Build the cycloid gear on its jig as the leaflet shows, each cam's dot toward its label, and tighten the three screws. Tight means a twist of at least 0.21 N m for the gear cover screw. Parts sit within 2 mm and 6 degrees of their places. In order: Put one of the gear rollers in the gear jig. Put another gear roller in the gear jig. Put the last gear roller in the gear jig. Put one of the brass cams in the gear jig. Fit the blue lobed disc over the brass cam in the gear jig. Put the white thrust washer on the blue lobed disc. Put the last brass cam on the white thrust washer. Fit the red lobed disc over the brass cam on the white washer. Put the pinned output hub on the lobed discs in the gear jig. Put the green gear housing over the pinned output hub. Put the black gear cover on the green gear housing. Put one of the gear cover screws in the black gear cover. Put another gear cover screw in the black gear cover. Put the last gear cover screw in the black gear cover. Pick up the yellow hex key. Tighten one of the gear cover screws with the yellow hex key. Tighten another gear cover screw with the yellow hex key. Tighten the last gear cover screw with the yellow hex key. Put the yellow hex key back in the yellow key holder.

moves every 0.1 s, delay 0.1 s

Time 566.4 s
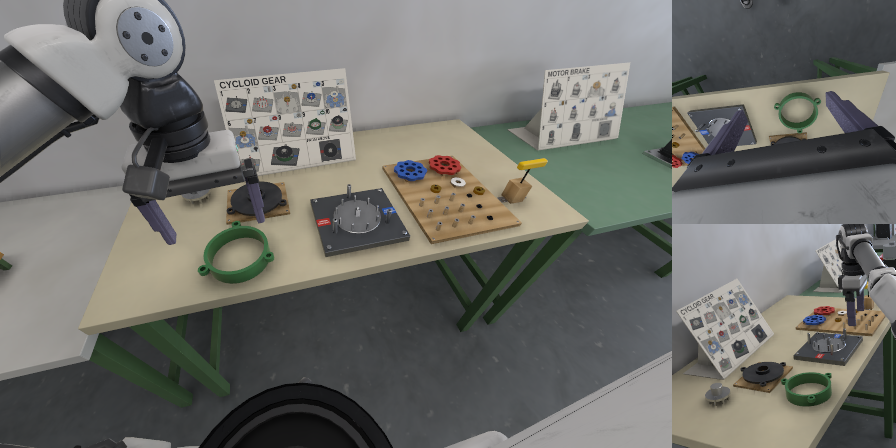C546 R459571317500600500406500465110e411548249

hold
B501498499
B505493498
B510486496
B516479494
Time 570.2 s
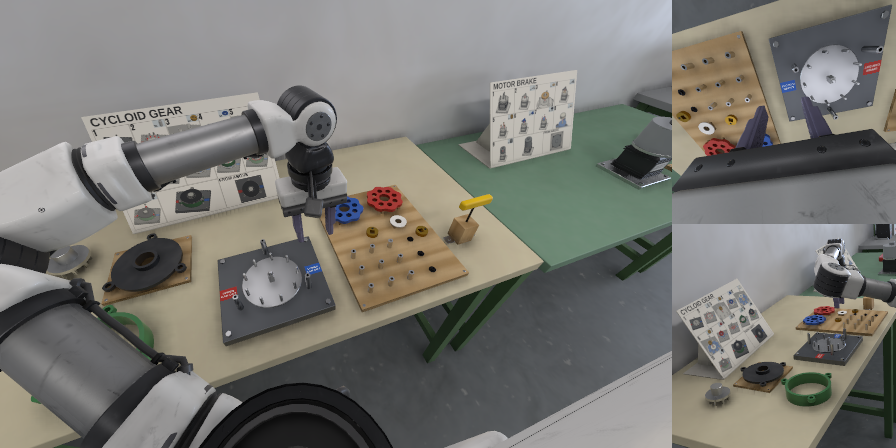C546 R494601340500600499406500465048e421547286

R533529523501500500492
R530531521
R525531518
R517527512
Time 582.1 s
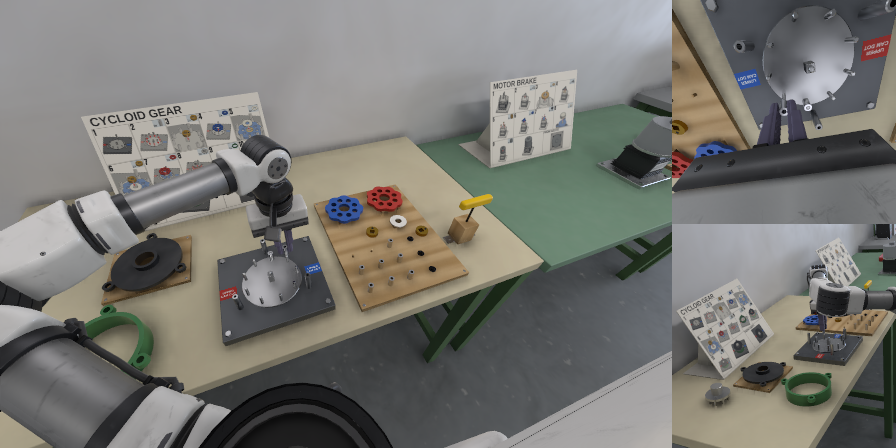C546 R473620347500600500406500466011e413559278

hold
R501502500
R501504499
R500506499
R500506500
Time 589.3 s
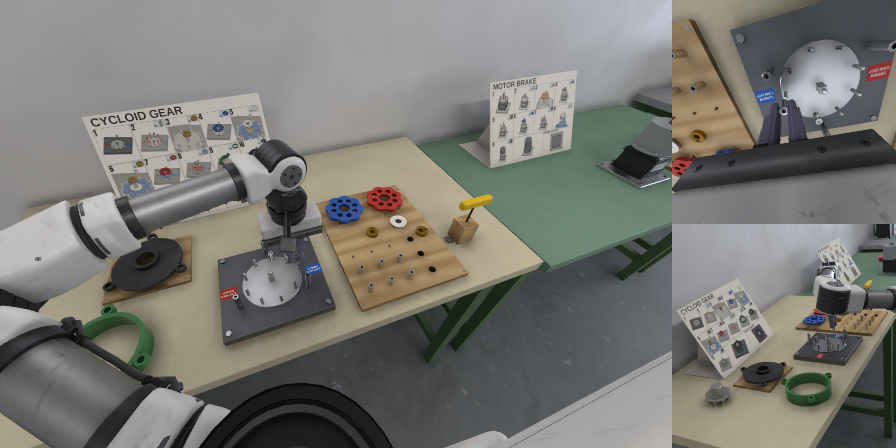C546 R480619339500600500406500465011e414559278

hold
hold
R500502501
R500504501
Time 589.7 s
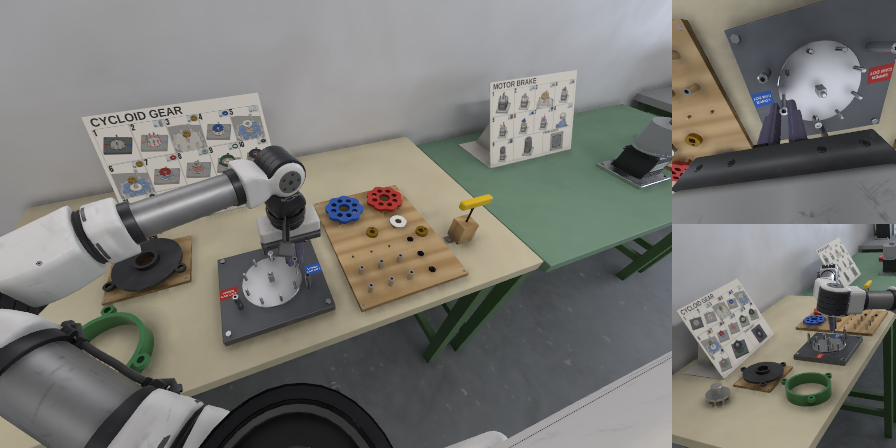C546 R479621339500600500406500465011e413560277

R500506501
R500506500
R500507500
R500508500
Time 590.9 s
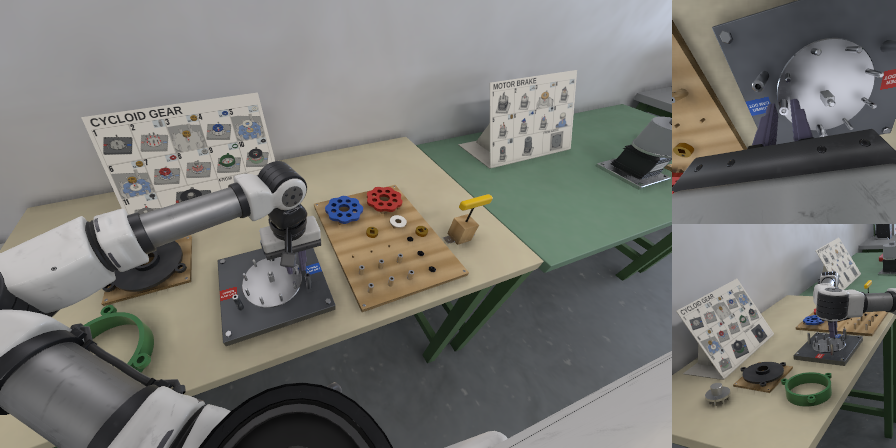C546 R479628339500600500406500465026e413563278

hold
hold
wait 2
R500490500
R502479500500499500500
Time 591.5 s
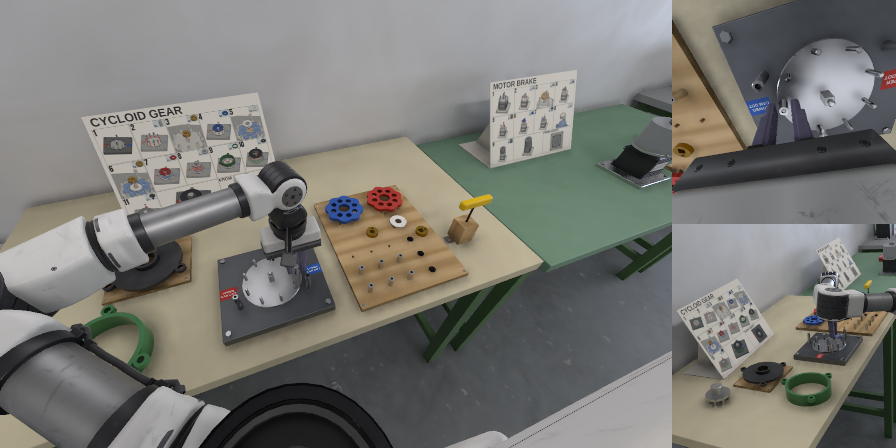C546 R479628339500600500406500465020e413563278

R508475501500495500500
R517478501500489500503
R532486502500479500500
R545494502500469500505
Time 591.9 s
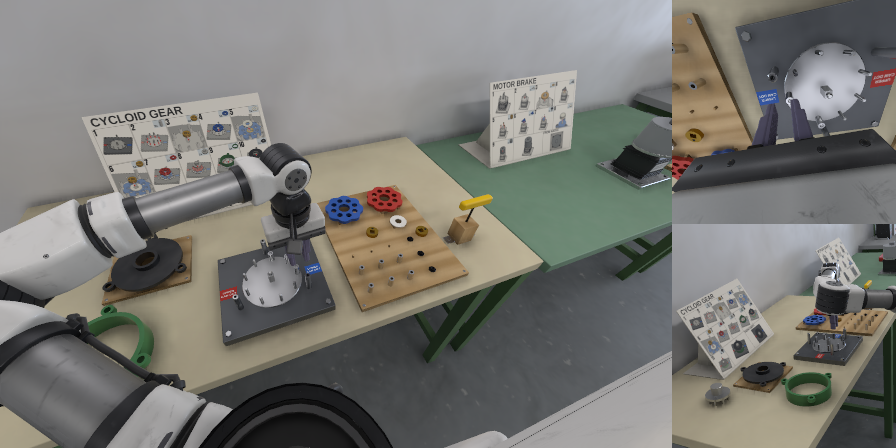C546 R483619340500600500409500458020e415558280

R551499502500465500500
R552501502500465500500
R549507502500467500500
R543514502500470499500e525507535
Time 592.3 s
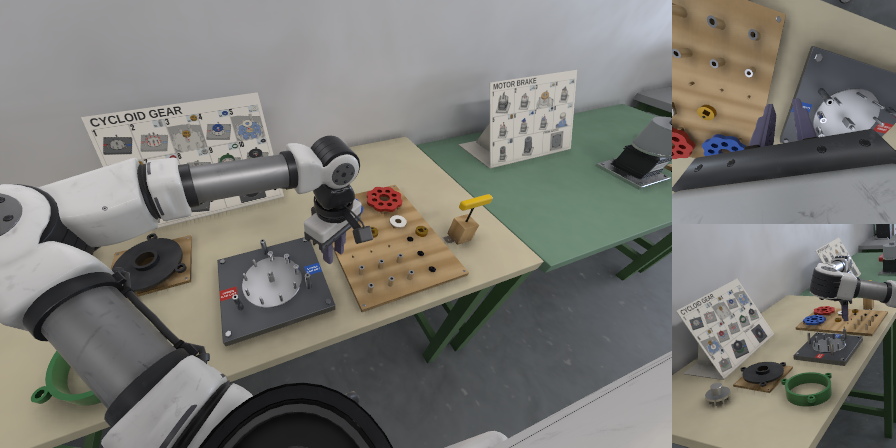C546 R504617340499600500439500421025e426550295

R528519501500480499500e515519526
R514520500500490499504
R505512500
R501504500
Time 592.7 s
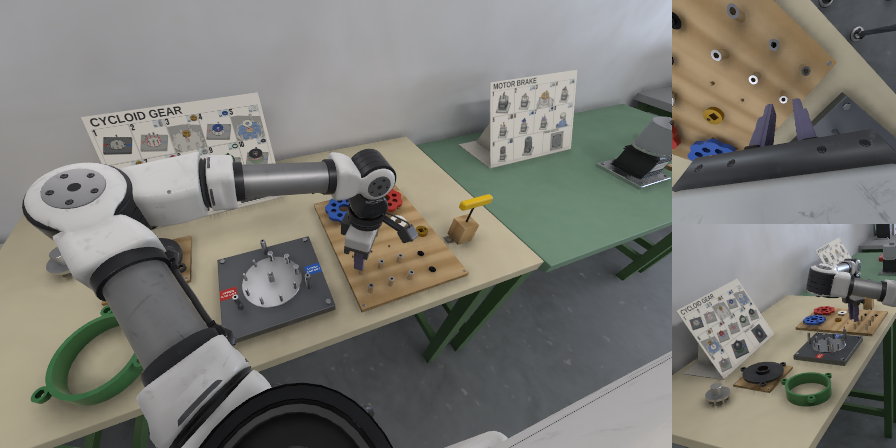C546 R516625341500600499466499406025e433554306

hold
R499500500500500500497
R500500500
hold
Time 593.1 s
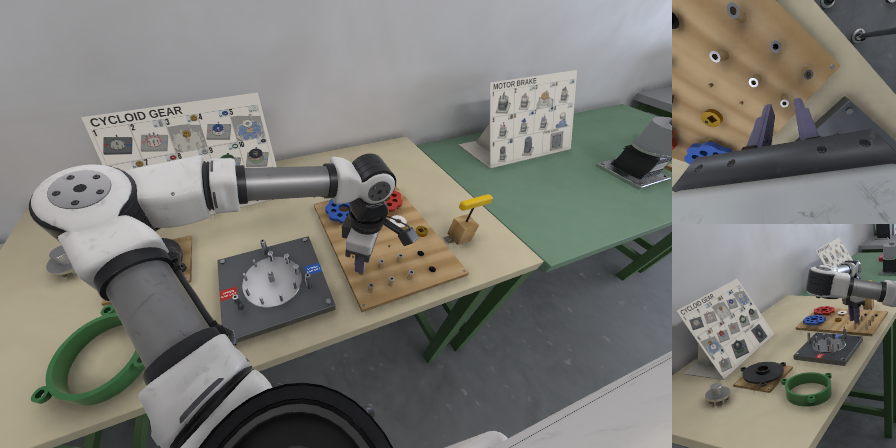C546 R517626341500600500466500406029e433555307

hold
hold
R500505499
R500510499
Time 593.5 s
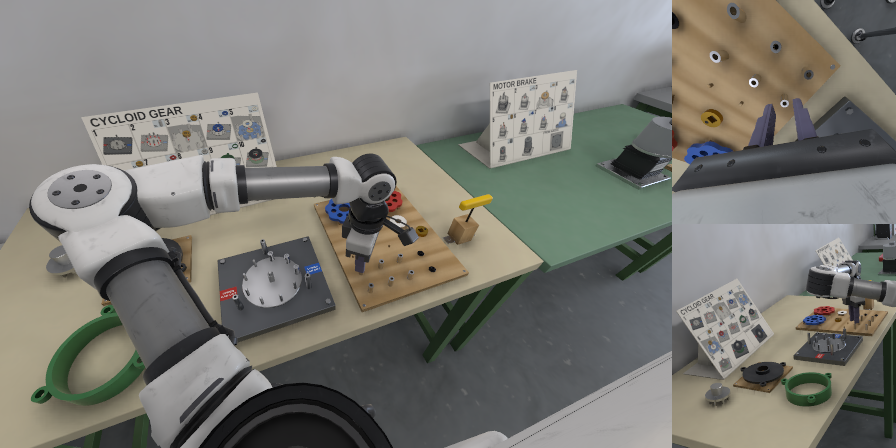C546 R517626341500600500466500406026e433555307

R500512499
R501511500
R501507500
hold
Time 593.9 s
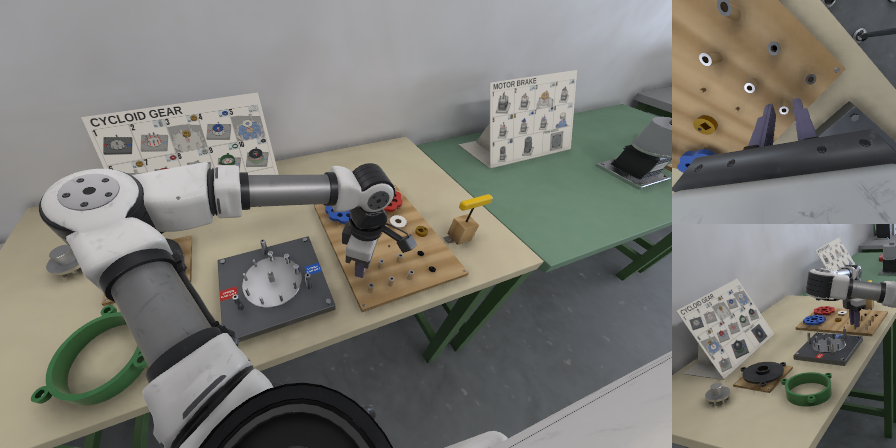C546 R517631341500600500466500406026e434556308

hold
R500499500500500500474
hold
R500500500
hold
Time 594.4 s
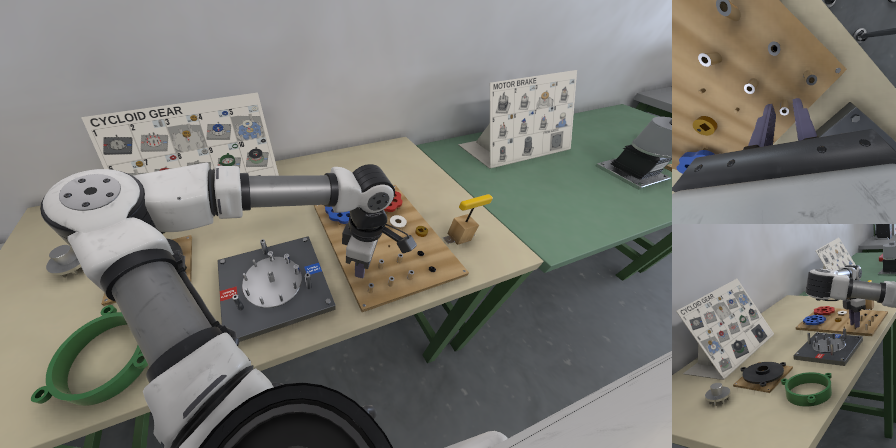C546 R517631341500600500466500406026e434557308

hold
hold
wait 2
R500491500
R500482500
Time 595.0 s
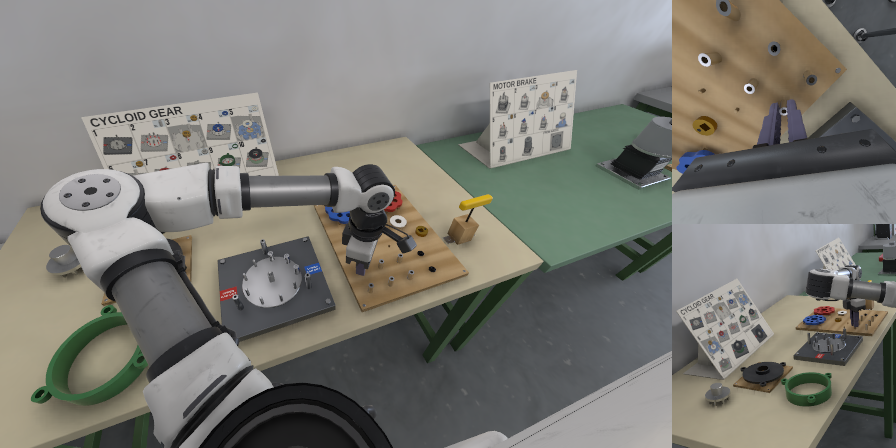C546 R517631341500600500466500406011e434557308

R498475500
R495472498
R484471495
R471474491
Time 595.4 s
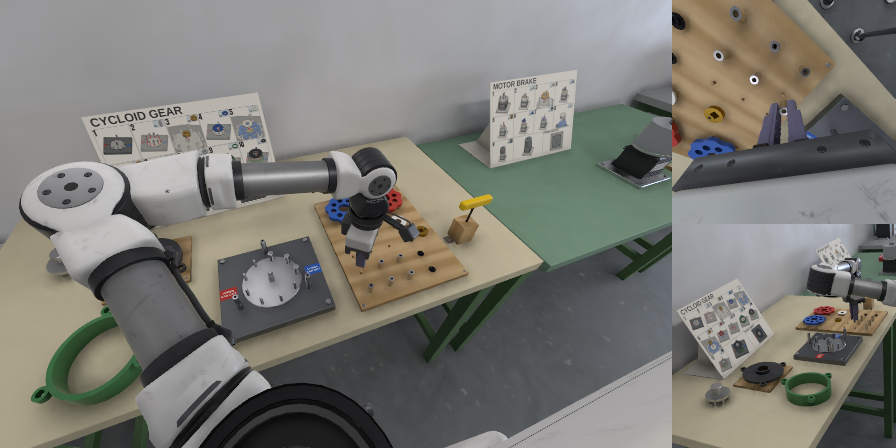C546 R516621340500600500466500406011e433552305

R460483488
R456492487
R454498486
R454501486
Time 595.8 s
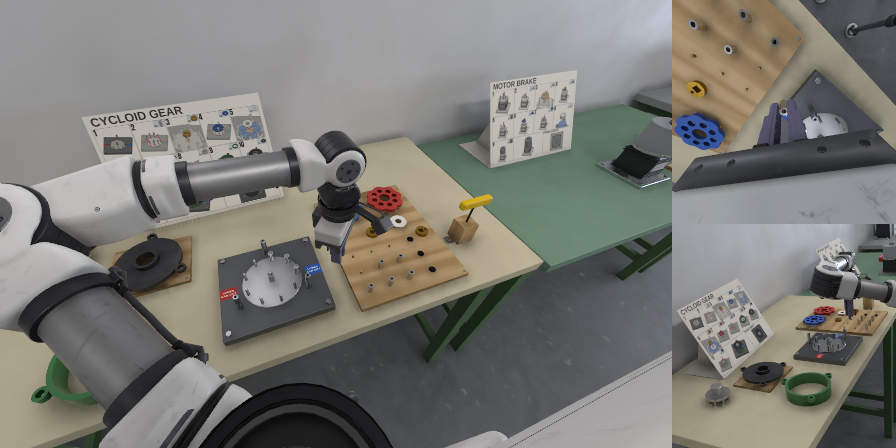C546 R501613336501600500466500406011e422550290

R457507486
R463513488
R476517493
R489517497
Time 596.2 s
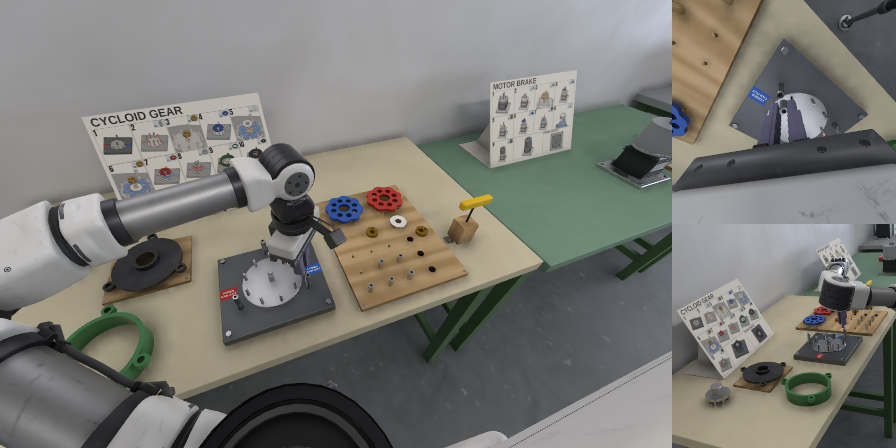C546 R483616330501600500466500406011e413555272

R496511499
R499504500
hold
hold
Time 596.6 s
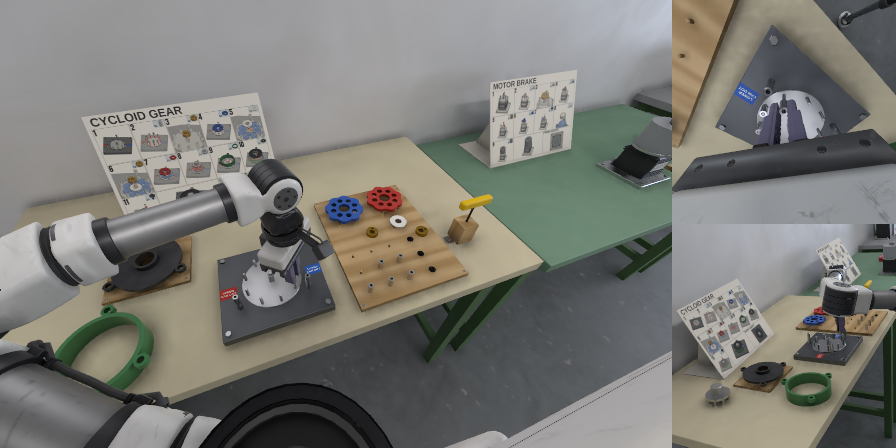C546 R480621329500600500466500406011e411557270

R500503500
R500506500
R500507500
R500508500
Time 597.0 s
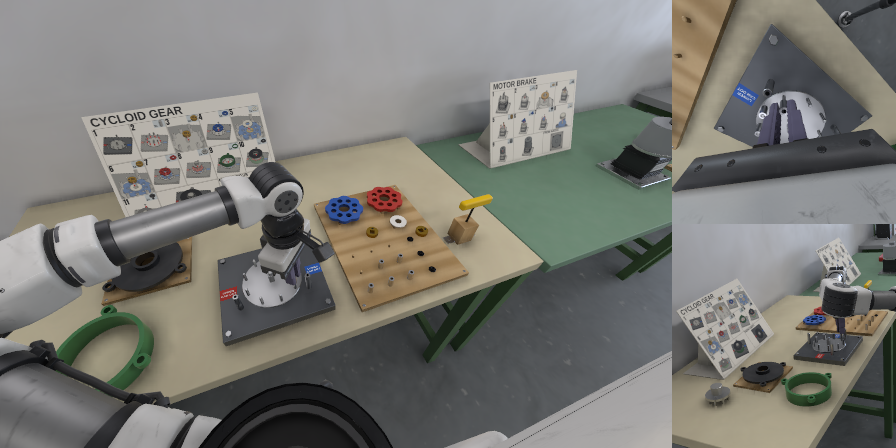C546 R479622329500600500466500406011e411558270

R500508500501500500500
R500509500
R500509500
R500509500500500500514
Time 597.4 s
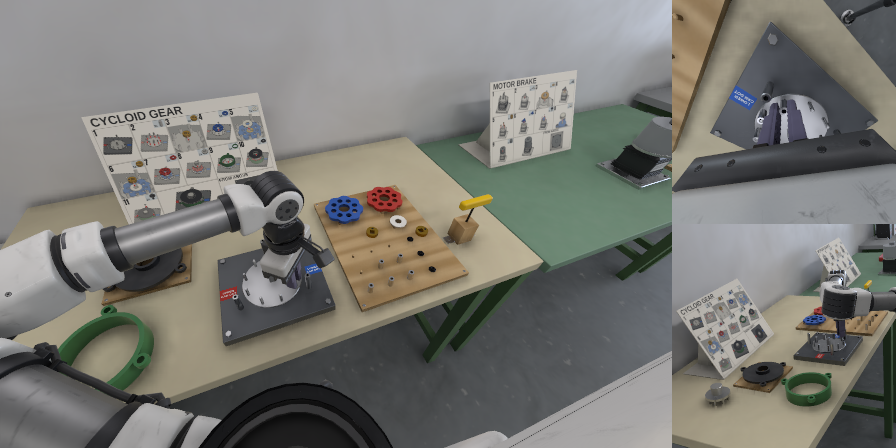C546 R479626329500600500466500406011e411560270

R500505500500500500509
hold
hold
hold
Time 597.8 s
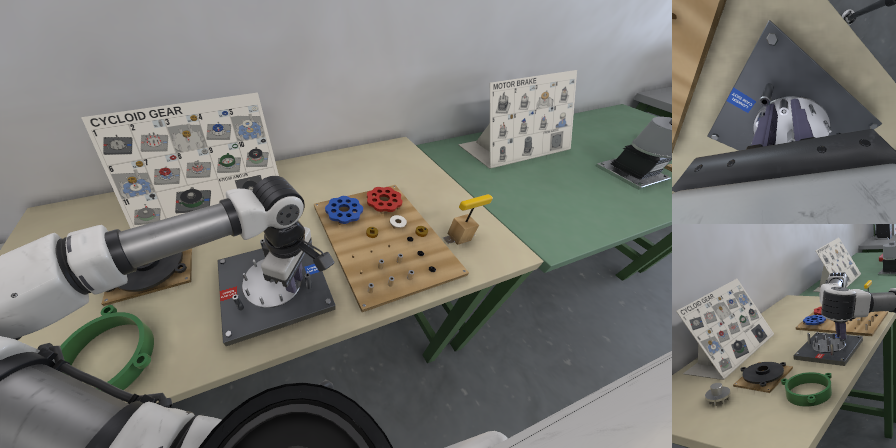C546 R479628329500600500466500406020e411561270

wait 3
R500489500
R502479501
R509476503
R519479506499500500505
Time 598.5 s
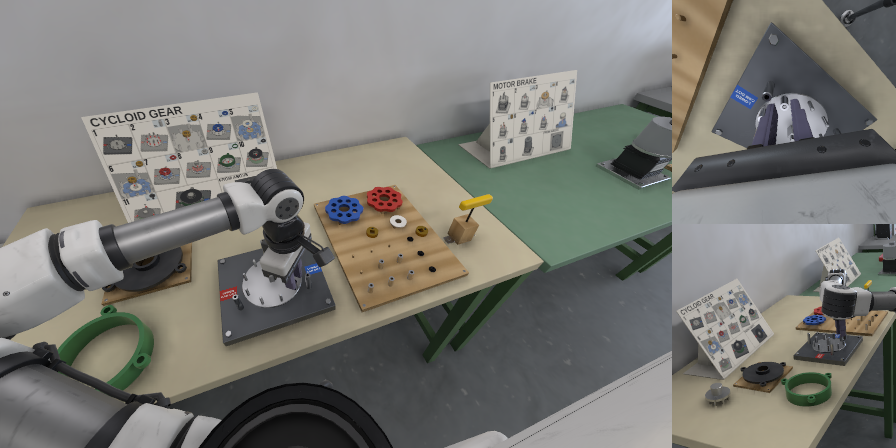C546 R480623329500600501466501406020e411559270

R533486511
R545494515500500500504
R551499517
R552500517
